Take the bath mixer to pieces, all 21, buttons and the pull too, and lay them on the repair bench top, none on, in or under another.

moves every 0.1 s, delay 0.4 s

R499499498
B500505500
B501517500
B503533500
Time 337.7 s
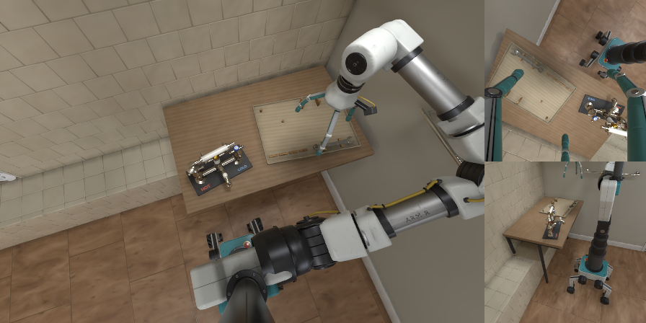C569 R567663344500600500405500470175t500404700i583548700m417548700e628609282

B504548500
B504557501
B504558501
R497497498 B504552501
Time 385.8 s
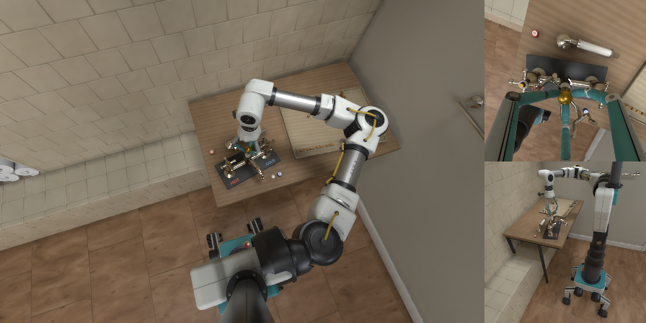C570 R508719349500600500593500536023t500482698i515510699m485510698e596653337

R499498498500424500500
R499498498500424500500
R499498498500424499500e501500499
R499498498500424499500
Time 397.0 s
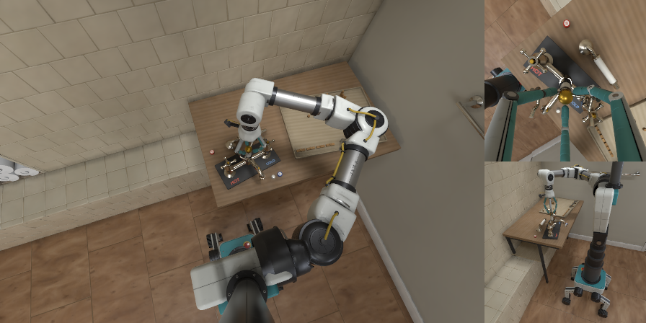C569 R509719349500600500586500550035t500476699i521512699m479512700e596654337

R499499499500576500500i499500500
R499499499500576500500
R499499499500575500500
R499499499500575500500i498500499e501500499
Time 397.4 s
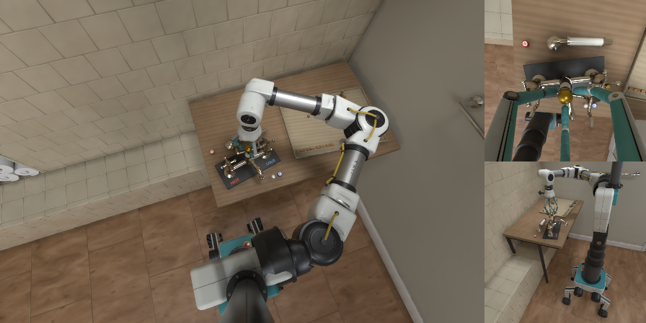C569 R509719349500600500595500467036t500476700i522513700m479512700e596653337

R499499498500575500500i499500499
R499499499500576500500
R499499499500576500500t500500499e501498499
R499499499500576500500
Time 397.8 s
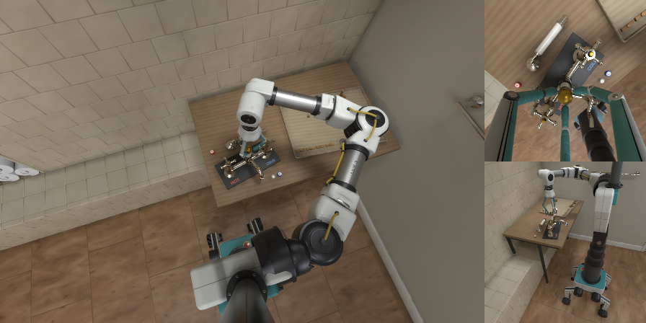C569 R509719349500600500536500407036t500475700i521512700m479512700e596653337

R499499499500575500500
R499499498500575500500
R500499498500571500500t500502500i498499500m503499500e503498498
R500499498500552500500t500504500i497498500m504498500
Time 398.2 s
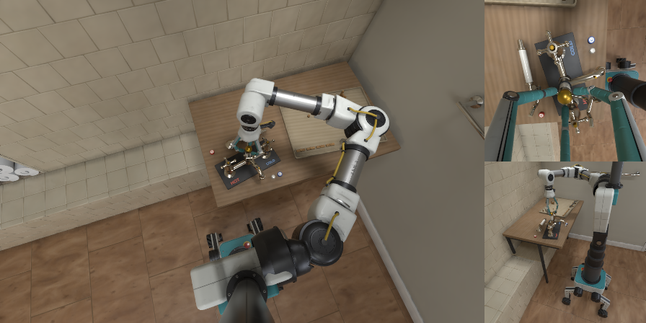C569 R509719348500600500452500412036t500476699i521512699m479512700e596652337

Ri497498500m504498500
R499499499t500504500i497498500m504498500
Rt500501500m503498499
Rt500505498i494496498m508494497
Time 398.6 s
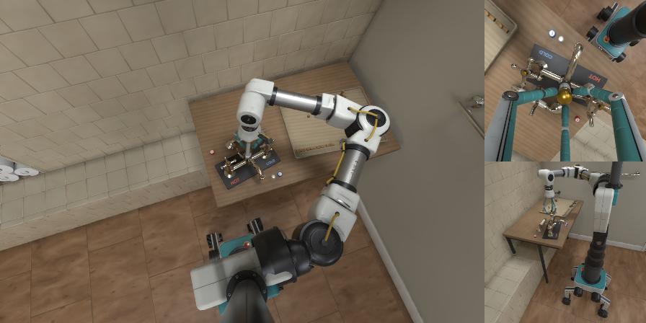C570 R509719348500600500404500473031t500478699i519511699m481511699e596651337

Rt500507498i492495497m509494497
Ri492495497m509494497
Rt500509498i490495497m511493496
Rt500510497i488493496m513491495
hold
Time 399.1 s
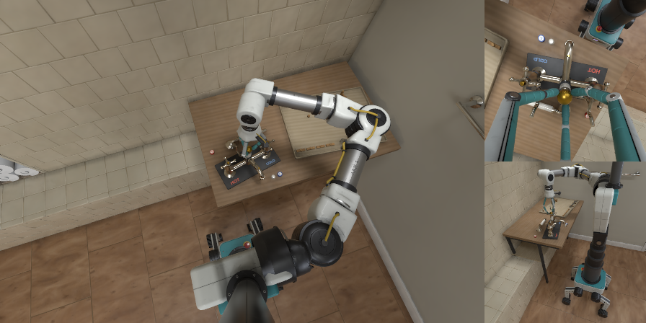C570 R509719348500600500402500481025t500480699i516509699m484510699e596651337

hold
R500498499500476499500
R500498498500452499500
R500498499500433499500
R499498499500427500500
R499498499500425500500e504499498
R499498499500425500500t500510497i488492496m514491495
R499498499500424500500i489492496m513492495
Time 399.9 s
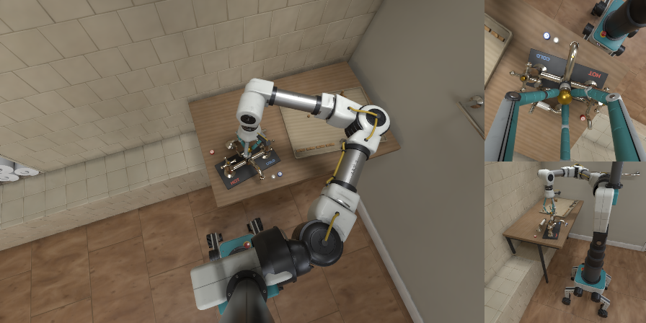C570 R509719348500600500412500452025t500481699i515510699m483509699e596652337

R499498499500424500500
R499498499500424500500
R499498498500425500500
R499498498500425500500e501501499
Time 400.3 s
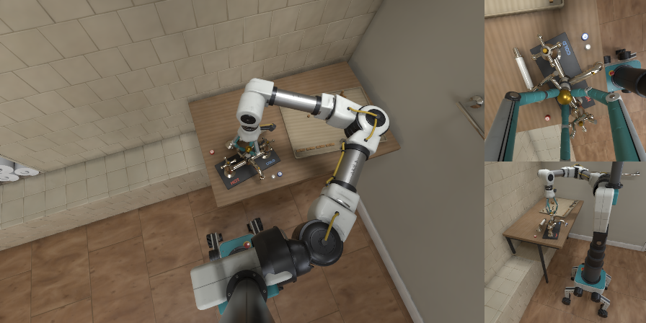C569 R509719349500600500478500402025t500481699i516510699m484509699e596652337

R498498498500425500500t500511497i486491495m515491495
R498498498500424500500t500510497i487491495m514491495
R498498498500424500500e504499498
R499498498500424500500t500512496i485490494m515489494
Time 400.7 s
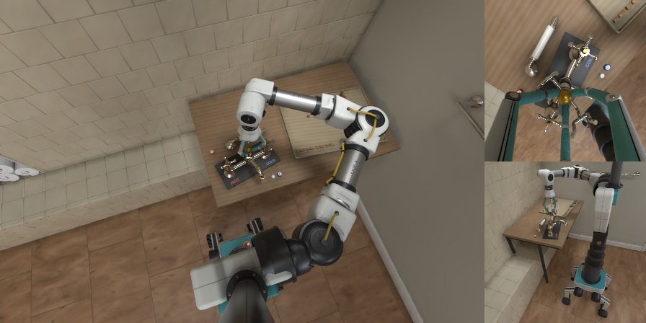C570 R509719349500600500560500420025t500481699i516509699m484510699e596653337

R499498498500424500500t500513496i483489493m517488493
R499498498500424500500t500514495i482488492m519488492
R499498498500425500500
R499498497500425500500
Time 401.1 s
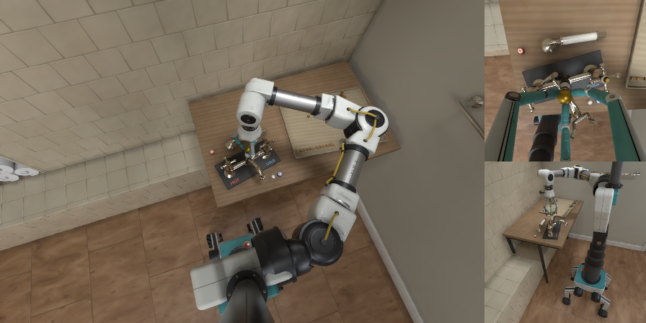C570 R509719348500600500600500494025t500481698i516509699m484510699e596653337

R499498497500425499500t500511497i485490494m516490494e502500499
R499498498500424499500t500512496i483488493m518488493
R499498498500424499500t500513496i482488492m519487492
R499498498499424500500
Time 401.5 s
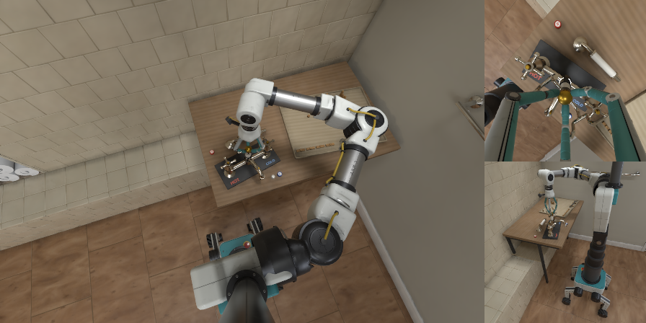C570 R509719349500600500569500572024t500481698i516509699m484510699e596654337

R499498498499425500500e504501498
R500498498500425500500
R500498498500428500500t500510497i487491495m515491495
R500498498500448500500t500504499i496497499m505497499
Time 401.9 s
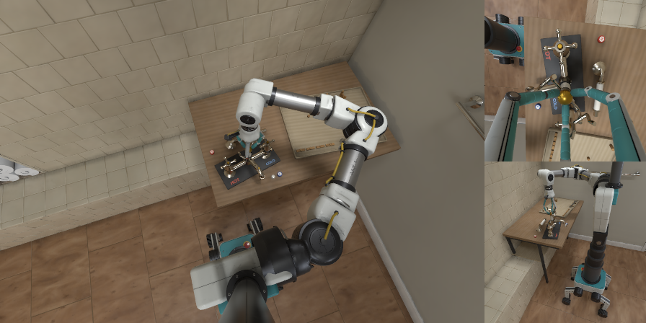C570 R509719349500600500489500599024t500482698i516509698m484510699e596654337

Rt500499500i501500500m500501500
R499498499500490499500t500499500i501500500m499501500
Rt500498500i502500500
Ri501500500m499500500
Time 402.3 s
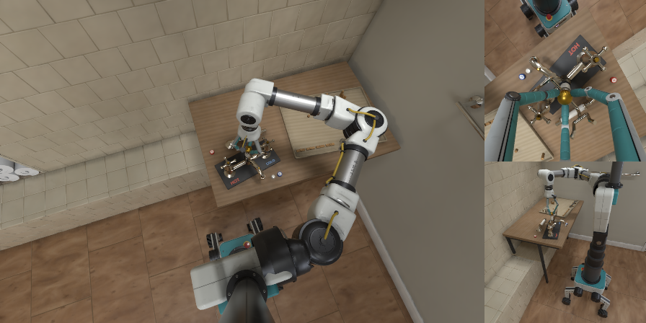C570 R509719349500600500419500558025t500481698i515510698m483510699e596654337

hold
hold
Rt500501500
Rt500499500i502501500m499501499
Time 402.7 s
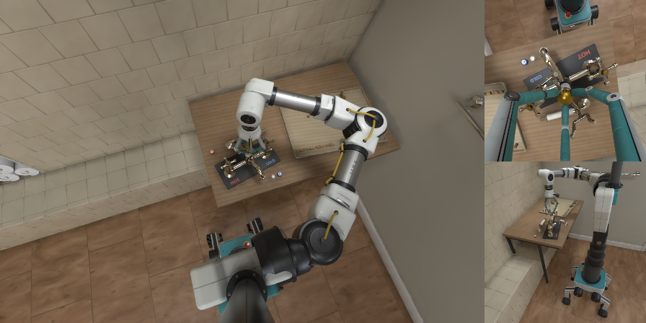C569 R509719349500600500411500545029t500479698i517510699m481511700e596654338

Rt500498501i503501501m498501500
Ri502501500
Ri502501500
Rt500499500
hold
R500499498500513500500
R500499498500536500500
R500499498500558500500e504498498
R499499499501570500500
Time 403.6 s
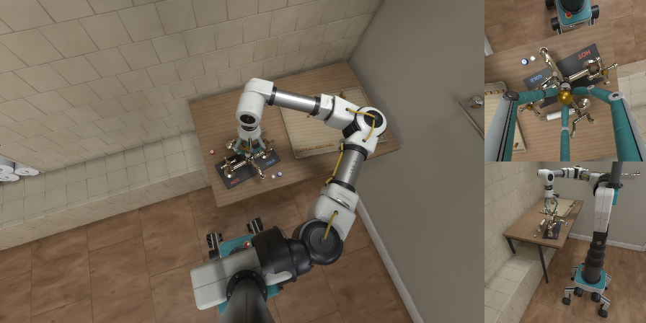C569 R509719349500600500411500545035t500476699i521512699m479512700e596654338

R499499499501574500500
R499498499501575501500
R499499498500576501500e503500498
R499499499500576501500
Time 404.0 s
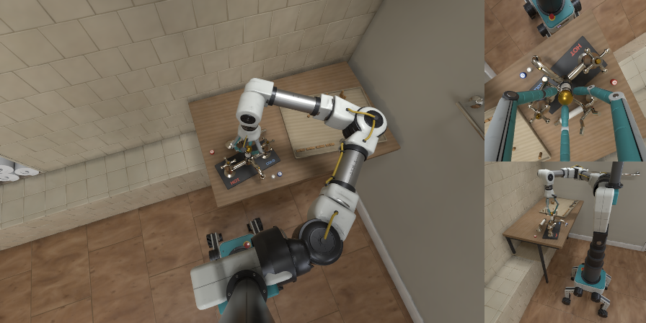C569 R509719349500600500445500584036t500476699i521512699m479512700e596654338

R499499499500575500500
R499499499500575500500
R500499498500575500500e503498498
R500499498501576500500
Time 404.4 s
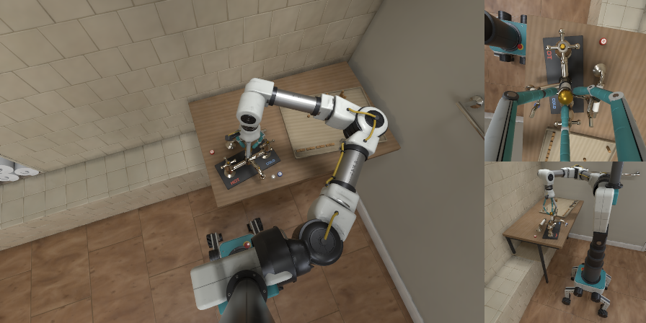C569 R509718348500600500528500596035t500476699i521512699m479512700e596653337

R500498498501576500500
R499499498501575500500
R499499499500575500500
R499499499500575500500e502498499
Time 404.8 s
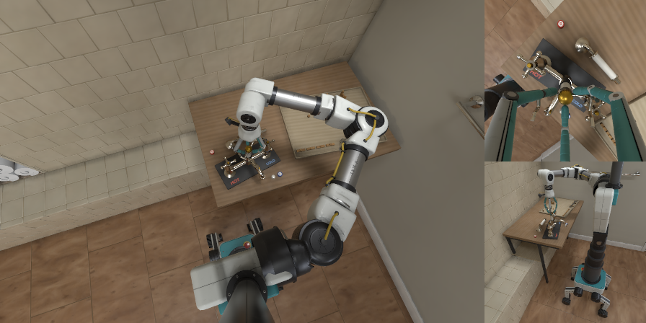C570 R509718348500600500591500541036t500476699i521512699m479512700e596653337

R499499499500576500500i499500501
R499498498501576500500
R499498498501576500500
R499498498501575500500e504498498
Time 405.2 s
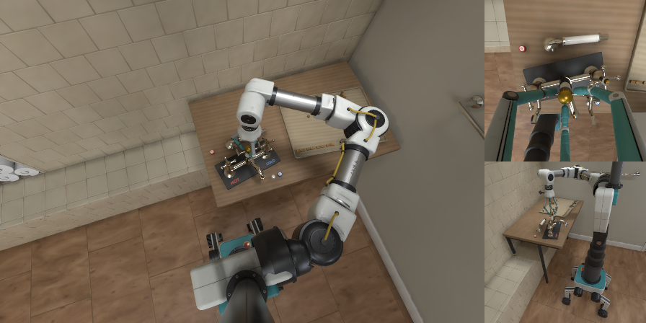C570 R509718348500600500590500457036t500476699i522512699m479512700e596653337

R499499499500575500500
R499499499500575500500i499501499
R499499499500576500500
R499499499500576500500e502500499
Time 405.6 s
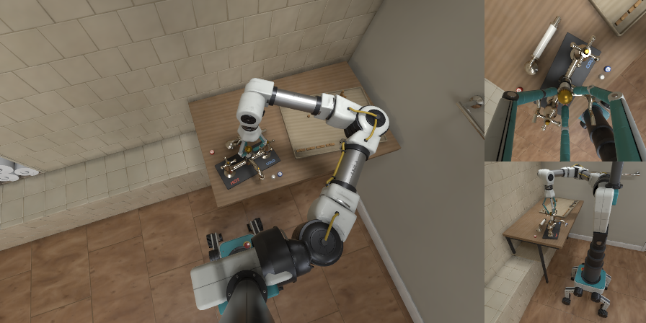C570 R509718348500600500536500407036t500476699i522512700m479512700e596652337

R499499499500576500500
R499499499500575500500
R499499499500562500500t500504500m505498500
R499499499500539500500i501500500
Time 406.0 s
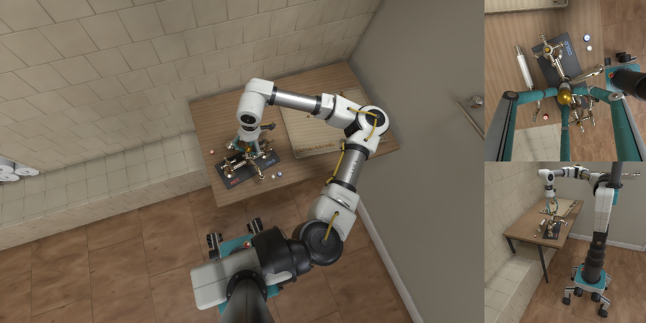C570 R509719349500600500443500418035t500476699i521512699m479512700e596652337

R499499498500518500500t500504500m505498500
Rt500501500i498498500m503498499
Rt500505498i492495498m508495497
Rt500507497i490494497m509494496
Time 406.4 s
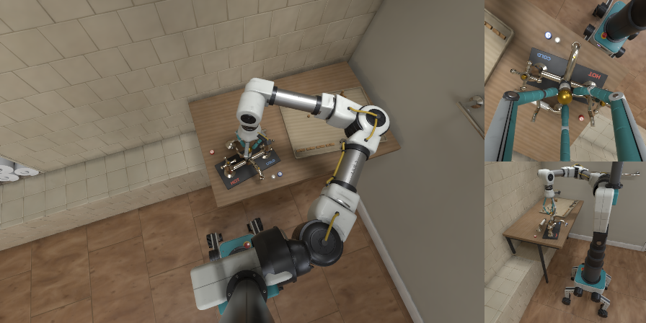C569 R509718349500600500403500477031t500479699i521513699m482511700e596652337

Ri492495497m510493496
Rt500508498i492496498m511492496
Rt500510498i490495497m514491495
Rt500512497i488494496m516490494
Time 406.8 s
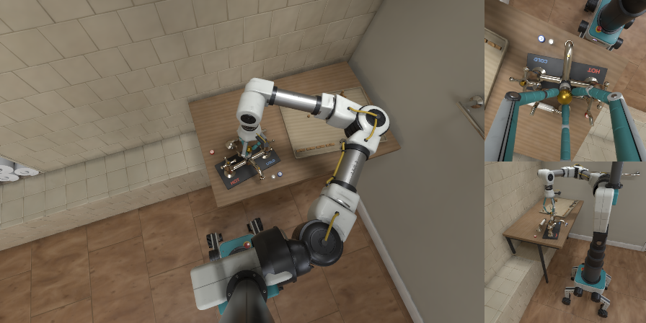C570 R509719348500600500402500482026t500480698i517509698m484510699e596652337

Rt500513496i487493495m518488493
Rt500515495i485491494m520487492
R499498498501496500500
R499498498500476500500e504498498
R499498499500453500500t500514496
R499498499500435499500t500512497i489493496m517489494
R499498499500427499500t500509497i492494497m514491495
R499498499500425500500e501501499
R499498499500424500500
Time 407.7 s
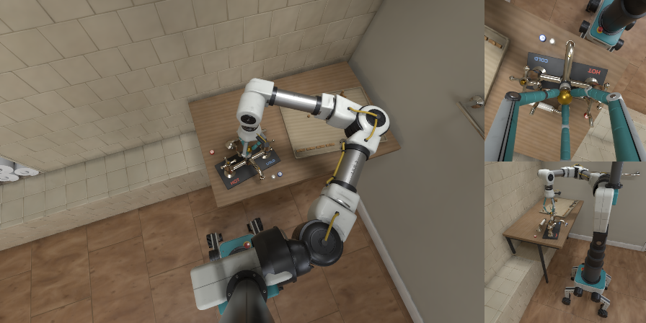C570 R509719348500600500403500475024t500481698i515509698m484510699e596652337

R499498499500424500500i491495497m513491495
R499498499500424500500
R499498499500425500500t500511497i488493496m515490494e504500498
R499498499500425500500t500509498i491494497m513491495
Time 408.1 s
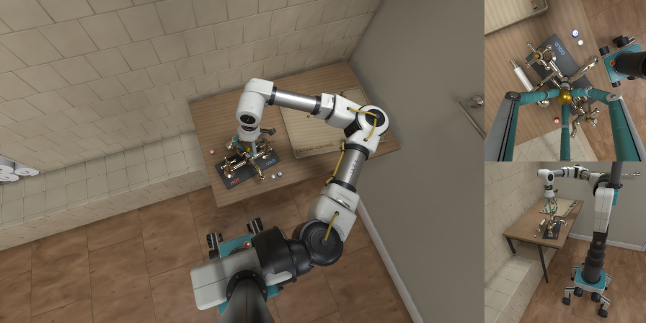C570 R509719348500600500458500409025t500481698i516509698m484509699e596652337

R499498498500425500500t500511497i488493496m515490494
R499498498500424500500t500513496i486491495m517488493
R499498498500424500500t500514496i484490494m519487492
R499498498500424500500t500512496i486491495m517489493e504500498
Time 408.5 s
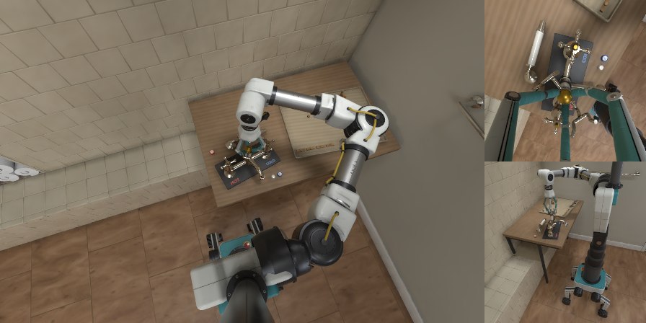C570 R509718348500600500542500409025t500481698i516509698m484509699e596652337

R499498498500425500500t500514496i484490494m519487492
R499498498500425500500
R499498498500425500500
R499498498500424500500
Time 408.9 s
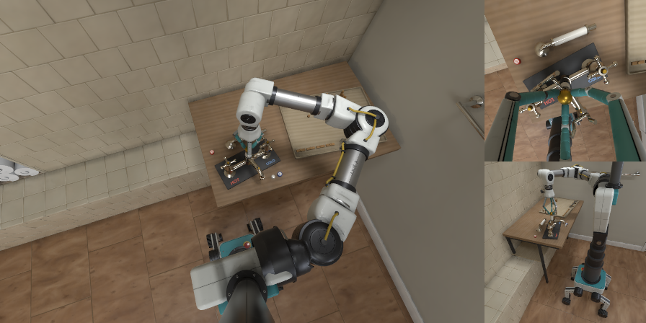C570 R509718348500600500596500473024t500481698i516509698m484509699e596653337

R499498498500424500500t500511497i487491496m517489494e503500498
R499498498500424500500t500509497i490493496m515490494
R499498498500424500500t500511497i487491495m517489493
R499498498500425499500t500512496i485490494m519488492
